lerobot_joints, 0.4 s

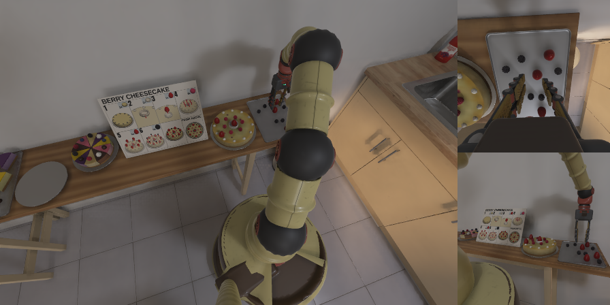R joints 40 33 26 70 0 51 -28, 560 -439 78, -1 1 -100, -22 -98 -1, 41. Torso joints 250. Base. Camera 36 151 865, 43 -24 -87, -49 -87 0
{"j1.pos": 39.8, "j2.pos": 33.3, "j3.pos": 26.0, "j4.pos": 69.6, "j5.pos": 0.4, "j6.pos": 51.5, "j7.pos": -27.6, "grip.pos": 31, "t1.pos": 250.3, "forward.pos": 0.0, "left.pos": 0.0, "turn_left.pos": 0.0}

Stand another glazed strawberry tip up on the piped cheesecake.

{"j1.pos": 40.6, "j2.pos": 34.6, "j3.pos": 25.5, "j4.pos": 68.2, "j5.pos": -0.1, "j6.pos": 51.4, "j7.pos": -28.0, "grip.pos": 31, "t1.pos": 250.4, "forward.pos": -0.1, "left.pos": -0.2, "turn_left.pos": 0.0}
